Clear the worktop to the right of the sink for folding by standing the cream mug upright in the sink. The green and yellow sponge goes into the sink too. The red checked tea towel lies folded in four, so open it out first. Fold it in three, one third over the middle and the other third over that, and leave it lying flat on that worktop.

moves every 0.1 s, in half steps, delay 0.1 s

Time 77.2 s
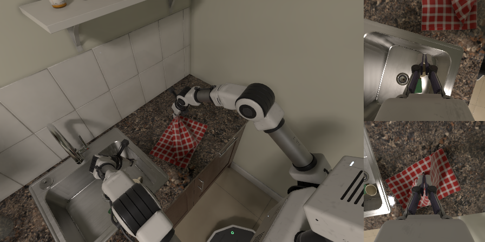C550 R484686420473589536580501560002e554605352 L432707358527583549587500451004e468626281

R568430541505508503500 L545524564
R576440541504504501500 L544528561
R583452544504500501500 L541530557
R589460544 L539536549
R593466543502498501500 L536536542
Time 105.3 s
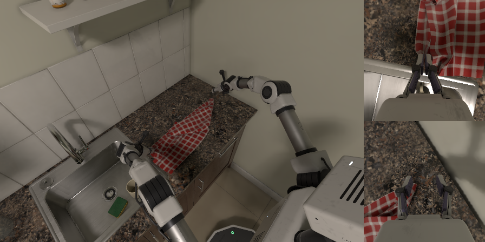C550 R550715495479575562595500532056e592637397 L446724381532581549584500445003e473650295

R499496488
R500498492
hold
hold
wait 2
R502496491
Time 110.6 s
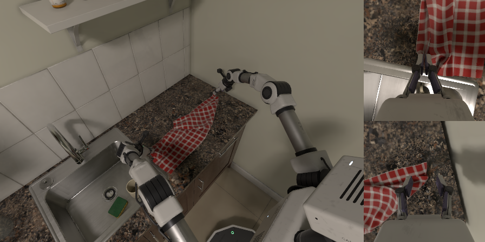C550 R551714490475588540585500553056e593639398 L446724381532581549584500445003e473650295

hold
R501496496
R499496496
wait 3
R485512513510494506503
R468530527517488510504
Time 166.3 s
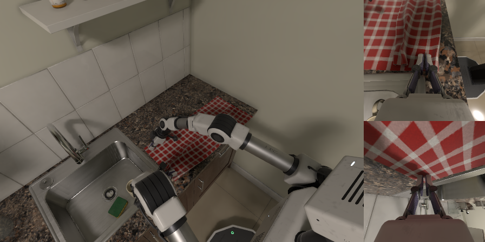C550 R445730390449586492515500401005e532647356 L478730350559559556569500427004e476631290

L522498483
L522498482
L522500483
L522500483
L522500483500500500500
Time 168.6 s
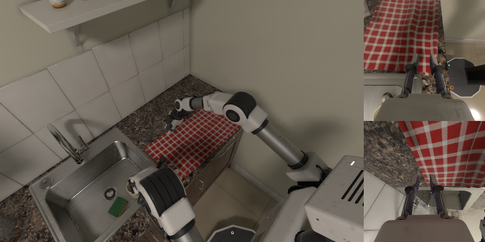C550 R473713411460592501550523416026e547625364 L477715350555561557572500431026e482618287

R614484591544446479507 L443486549495486505508
R612486591544446479500 L443490549497486505500
R611488594544448479504 L443496549497486505506
R604494598540448481500 L445504550499486502500
R597500602538448481504 L449510549499486502505
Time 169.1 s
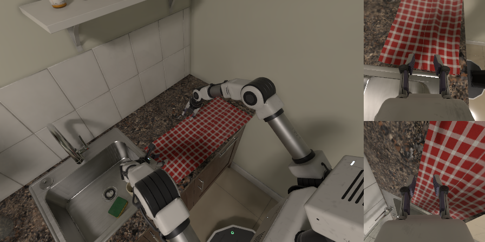C550 R501710435469593520584537460043e564617375 L462713363546566560579500439048e477623287

R592506607536448482500 L449512549501488502500
R591508610536450482504 L451512549501488502505
R591510610536450482500 L453512546501488502500
R590510608536450482505 L461510540501488502500
R588508608536450482500 L472506526
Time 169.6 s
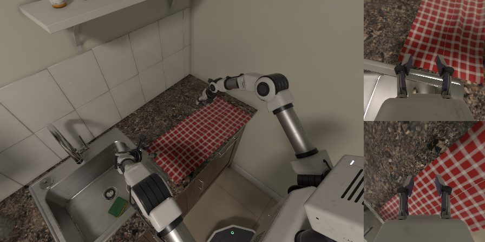C550 R524712462469589534595528512051e581623388 L449716376539567563585499447058e472637290

R591508610536450482504 L485504513
R588510608536450482500 L495502504
R584514601534452482500 L499500498500498500500
R555528566524468489500
R529538529513486494500
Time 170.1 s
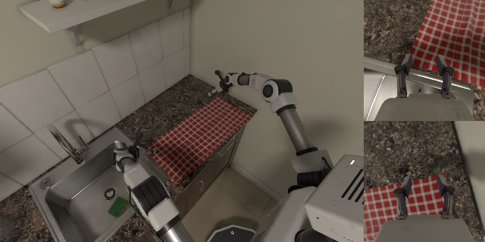C550 R547716491464582545580502560060e594641399 L445717380537567564587500450058e470643291

R508532506
R502518499
R501504498502500499500 L501498496
hold
hold
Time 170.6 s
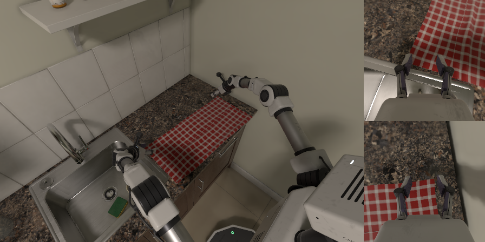C550 R548722494464581546578499562060e593645400 L445717380537567564587500451058e470643291

R501498496
hold
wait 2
R500494494 L500498494
R500494492
hold
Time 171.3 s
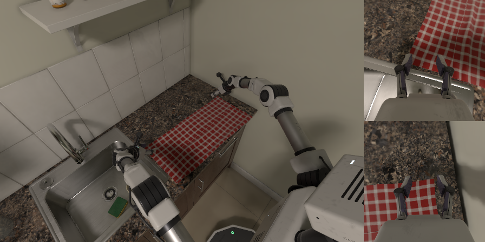C550 R548722494464581546578499563060e593645400 L445717380537567564587500451058e470643291

hold
hold
R501516496500498500500 L503498495
R502532493500494500500
R502538493
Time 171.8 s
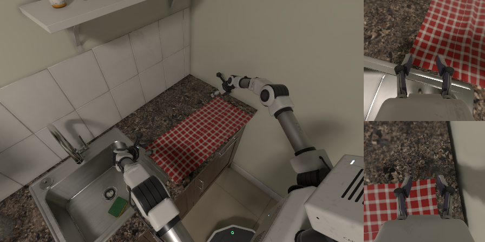C550 R548724493463581546577499563060e593647400 L445717380537567564587500451058e470643291

R503530495501496502500
R500522494
R500514494
R500506494
hold
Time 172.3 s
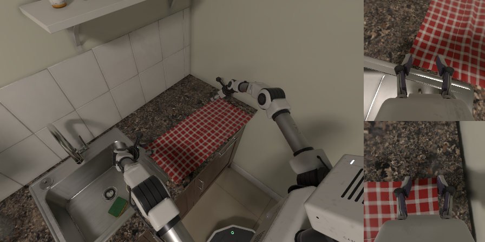C550 R548731493462581545576500565060e592651401 L445717380537567564587500451058e470643291

hold
hold
R501500496
R501502496499500498490
R498500492
R497500488500500500490
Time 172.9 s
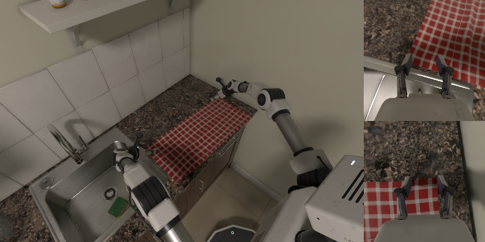C550 R548731493462581545576499565055e592651401 L445717380537567564587500451058e470643291

R495502489500500500490
R494500487500500500490
R492502486499500498490
R490502486500500500490
R490502488500500500490
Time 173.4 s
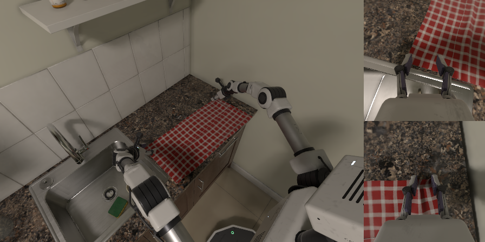C550 R547730491462581545576499565031e592649401 L445717380537567564587500451058e470643291

R490504488500500500490
R490504488499500498490
R490504488498500499490
R493504491498500501493
R498504494500500500494
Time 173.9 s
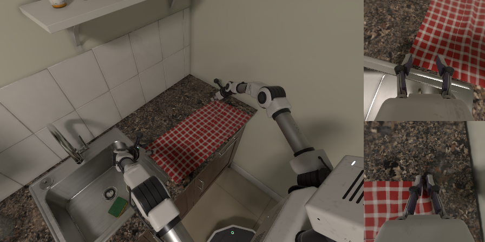C550 R544730489462581545576499565009e591647400 L445717380537567564587500451058e470643291

hold
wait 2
R501498498
R499492498
R498486499
R498482501
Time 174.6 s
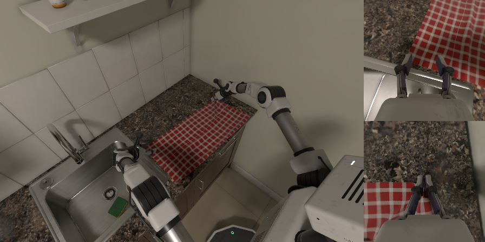C550 R544730489462581545576499565003e591646400 L445717380537567564587500451058e470643291

R495480504502502501500
R492482508505504505500
R487484514508506508500
R484488519508508508500
R485488521510508508500
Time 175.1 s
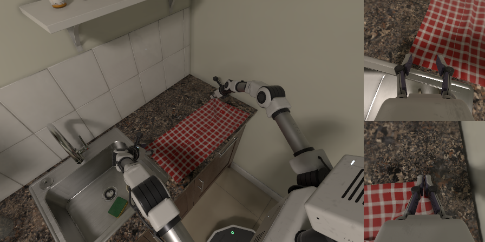C550 R542726491461578548577499563003e590647400 L445717380537567564587500451058e470643291

R484490519510506508500
R492490508508504506500
R498494501503502503500
hold
hold
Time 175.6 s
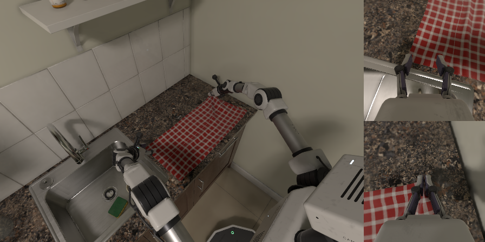C550 R539725496459573555580500560003e588649400 L445717380537567564587500451058e470643291

hold
hold
L494508510500496500500
L490520524500492500500
L488528532500490500500
L488528530502492499500
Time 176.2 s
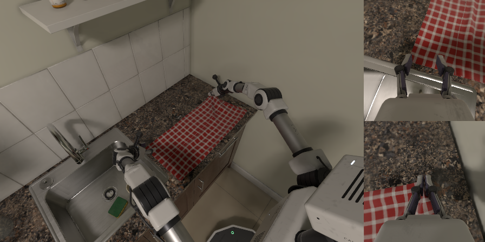C550 R539725496459573555580500560003e588649400 L443720384535568565588499453058e470650293

L491530521502494499500
L495532512502496499500
L499530502
L501526498
L503520495
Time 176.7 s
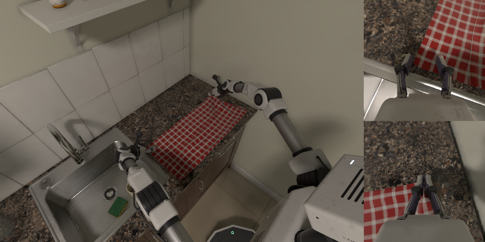C550 R539725496459573555580500560003e588649400 L441727389533567566590499456058e469661294

L503518495500498500500
hold
hold
hold
hold
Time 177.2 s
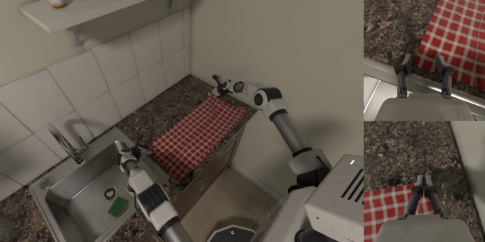C550 R539725496459573555580500560003e588649400 L441731389532567567590499457058e469664294

hold
L504498493
hold
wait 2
L509496495500500500504
L513496496
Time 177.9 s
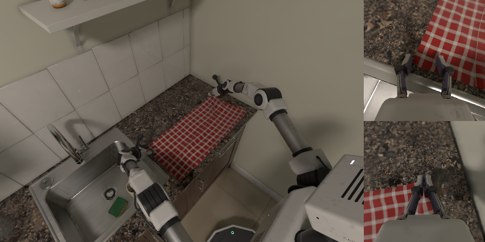C550 R539725496459573555580500560003e588649400 L442731389532567567590499457058e469663294

L512498497
L505502496
hold
L502502493500500500490
L506500490
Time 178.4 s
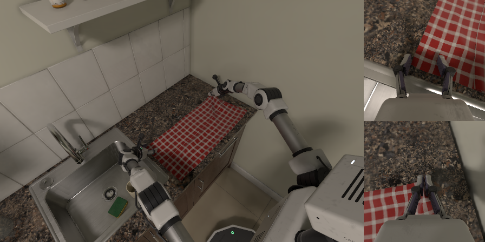C550 R539725496459573555580500560003e588649400 L443731389532567567590499457062e470663295

L508500490500500500490
L511500487500500500490
L511500489499500498490
L511500489499500498490
L511500489500500500490
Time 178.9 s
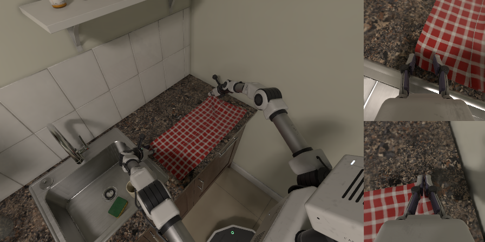C550 R539725496459573555580500560003e588649400 L445730388532567567590499457039e470658295

hold
hold
hold
L507502494499502498490
L510502491499502498490
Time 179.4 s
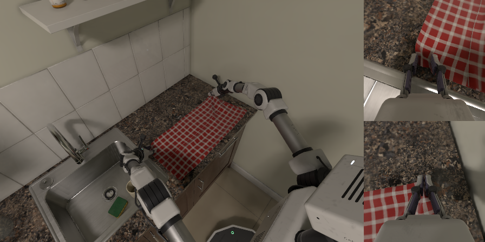C550 R539725496459573555580500560003e588649400 L445730387532567567590499457030e471656295

L512502490500500500490
L514502492500500500490
R501498496 L516502491498500501490
L514504492498500501493
L510504493500500500494
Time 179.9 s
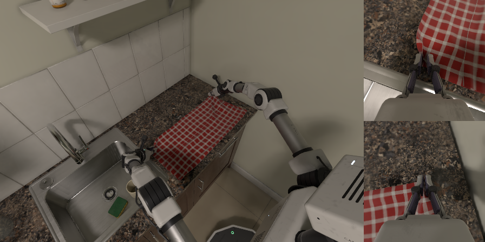C550 R539725496459573555580500560003e588649400 L448730386532567567590499457009e472653295

hold
hold
hold
hold
R506484492499502498500 L504490493500504500500
R511472487500506494500 L508476492500506500500
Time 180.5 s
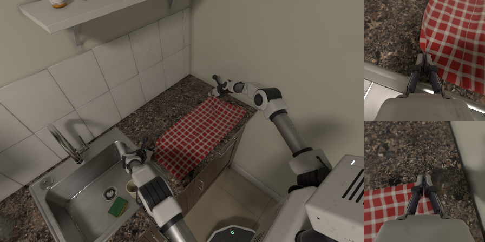C550 R539725496459573555580500560003e588649400 L449730386532567567590499457005e472652295

R516464481500508494500 L508466490501506502500
R517462479500508492500 L511464487501506502500
R526456472497508490500 L516460481503508503500
R532450466496508487500 L520456476508510506500
R542446457496510485500 L524456468510512508500
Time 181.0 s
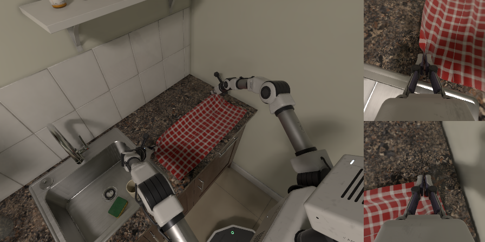C550 R544716491468576556584495555003e591638398 L451722383535567566588502452004e474645294

R548446449495510483500 L530458465510512508500
R555454443496510485500 L536464459513512509500
R560464440499510488500 L543470453513512511500
R565476436499510490500 L546478450516512512500
R567486434499510490500 L549486451516512512500
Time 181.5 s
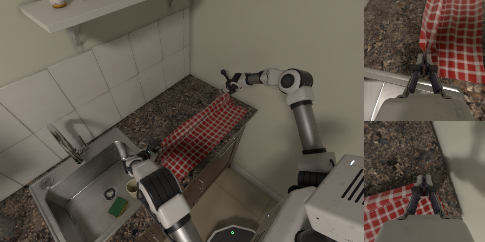C550 R556705479481580557586487548003e604621392 L460714374536562570582515445004e479629291

R567500434502508491500 L549496451518514512500
R565512434504508493500 L547504452518514514500
R562522437506508492500 L543512453518514514500
R556528441506510492500 L540518458516512512500
R550536449505510495500 L534522464513512511500
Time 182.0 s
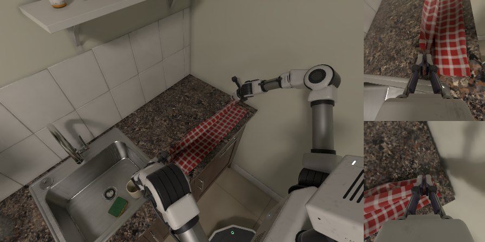C550 R572707464489579561588480542003e625617389 L471714362537555575573534440004e484620290

R544540457505508495500 L529522469511510509500
R535542463505506496500 L524522475509508510500
R529538469505504496500 L521522480507506509500
R523532477505504496500 L516520483504506507500
R516526483505502496500 L512520484504504507500
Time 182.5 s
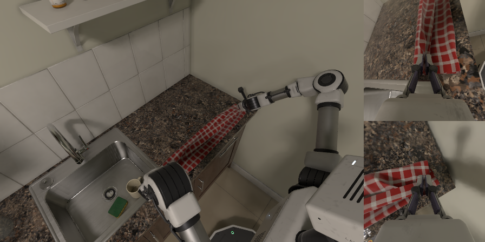C550 R581717455494576565590476536003e637624390 L478720356537552577565545439004e485621291

R509518487
R506510490 L502504493
hold
hold
hold
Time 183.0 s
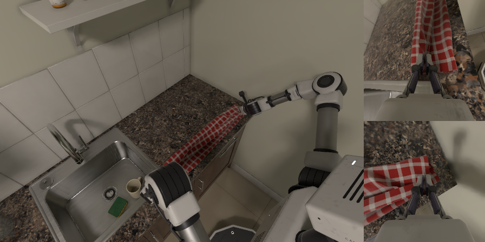C550 R583721453495575566590474535003e639627391 L479722355537552577563547439004e485623292

R501498498
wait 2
L499498498
R501496498 L498498501
hold
R501498498
hold
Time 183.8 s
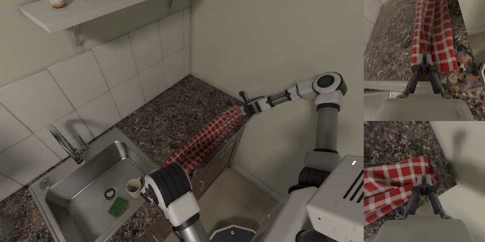C550 R583721453496575566590474535003e639627391 L479722355537552577563547438004e485623292

R501498498502500499500
hold
R495484504500500500500 L496492501499498496500
R481460516498498501500 L488478508493494491500
R470444525496496501500 L480468516490492488500
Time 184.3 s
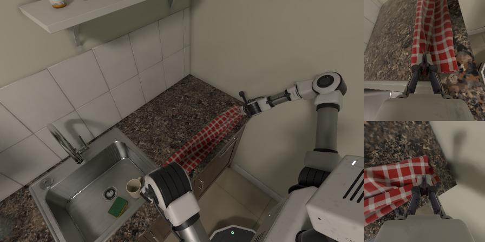C550 R583720454496574567590474535003e638627391 L478722356537552577564546439004e485623292

R465440530496494501500 L476466519488492487500
R462444533495494504500 L473470522487490485500
R459452538495494504500 L468470527486488485500
R454462544495492505500 L463476533484488488500
R450474545495492505500 L460482536482488488500
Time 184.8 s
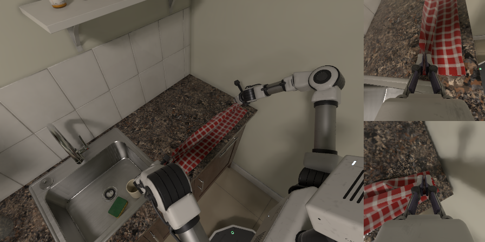C550 R574707462492577563589477540003e628617389 L472714362537555575574531440004e485620290

R452490544495492505500 L462492535485488490500
R455506539500494506500 L469500529488492493500
R460520536504494505500 L473508524490494494500
R463530533504496505500 L475510521492494494500
R465534532504496505500 L477514521492494494500
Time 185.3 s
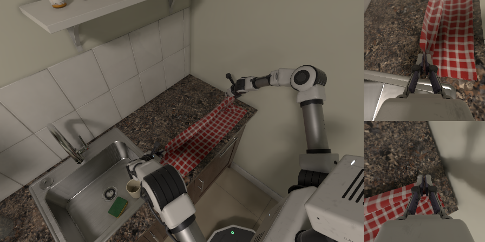C550 R562707474485578560587482546003e612618391 L463713371537562570580517443004e482624291

R468534527503496503500 L478514518493494496500
R477526521503496503500 L483512515495496497500
R486516510 L490508507498496499500
R497506503 L496502501499498498500
R501502496
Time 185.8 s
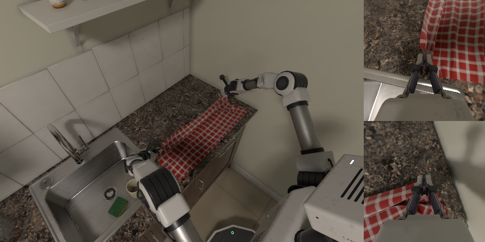C550 R554714481481577561586483548003e601625394 L458717376536564567583511445004e478631292

hold
hold
R501498496
hold
hold
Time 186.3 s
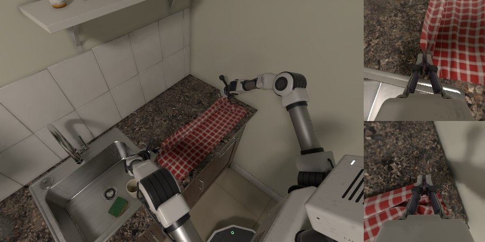C550 R554714481480577561586484548003e600626394 L458717376537564568583510445004e478631292

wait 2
R502498493
R502498491
hold
R502498493
hold
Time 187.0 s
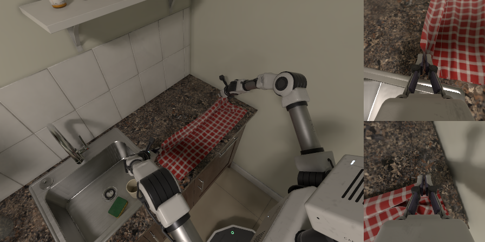C550 R554714481480577561586483548003e600626394 L458717376536564568583510445004e478631292

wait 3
R486508510499496504500 L494502502499500498500
R470518525497492511500 L488508508497498497500
R462522533497490513500 L485510513
R463520533499490513500 L485510513497496497500
R469520529499490513500 L488510510497496497500
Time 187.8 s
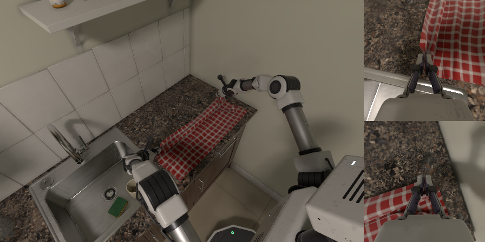C550 R549718486474577559585489552003e596632396 L456719378537565567584508446004e476635293

R473520524499492511500 L488512508495496495500
R473522522499492511500 L488514510493496496500
R472524520499490511500 L486514510492496494500
R478522518498492509518 L490512507495496495500
R495510514 L494506502
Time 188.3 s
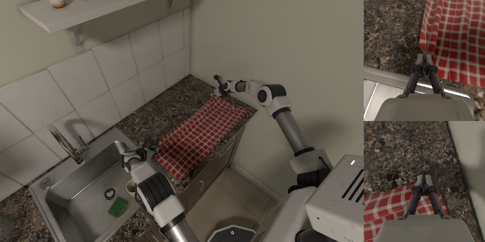C550 R542725494463575554581498558003e589646399 L453722381538567564586502448004e474643294

R511498509501498504538 L499500498500498500500
R521494509
R521494509502500501525
R519494507
R515486500499500498500
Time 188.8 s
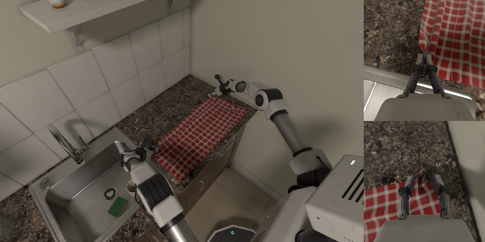C550 R544726498460574554580500560055e590652401 L452723382537567564586500449004e473644294

R516466489495502497500 L501498496
R517452481495504495500
R520448474492506494500
R523452464492506492487
R534456449489508489500
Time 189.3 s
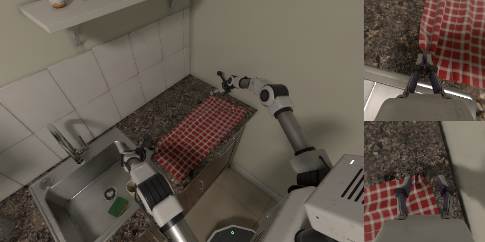C550 R548719496463577552581500558060e594643400 L452723382537567564586500449004e473644294

R542460434487510485478
R548464425487512485500
R549472422487512485487
R553486421488512487500
R555498422488512487489
